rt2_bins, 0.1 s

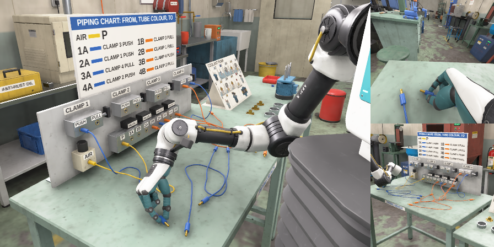R 415 -218 15, -23 41 -88, 87 48 0, 0, tips 16 36 124, 16 57 125, 7 45 62, -10 42 56, -22 42 51. Base. Camera 434 385 528, -12 -92 -38, -99 13 1

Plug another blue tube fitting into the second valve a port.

0 128 127 129 128 128 128 255 129 126 130 128 130 130 128 128 128 128 128 128 128 128 128 128 128 128
